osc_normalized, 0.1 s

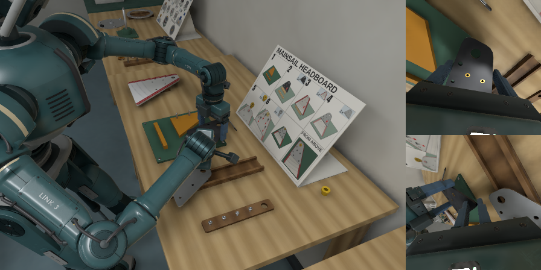R 468 54 912, 3 71 -71, -5 -71 -71, 19. L 483 165 908, 0 0 -100, 74 -67 0, 92. Base. Camera 501 -638 1541, -5 77 -63, 100 6 0

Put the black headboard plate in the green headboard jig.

[-0.073, 0.081, 0.002, 0.001, -0.006, -0.027, 0.65, -0.061, 0.080, 0.002, -0.001, -0.003, -0.025, -0.53, 0.000, 0.000, 0.000]
